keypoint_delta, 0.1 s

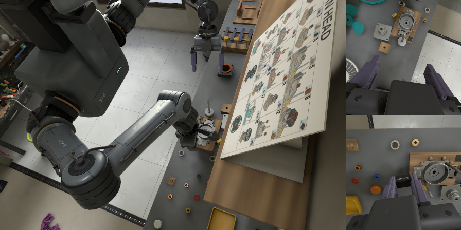R -87 802 328, 0 100 0, 20 0 98, 31. L -3 689 595, -10 87 -49, -98 0 19, 94. Base. Camera 907, -18 85 49, 98 20 0

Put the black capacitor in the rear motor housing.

R525472539515500531486500470 B500500500
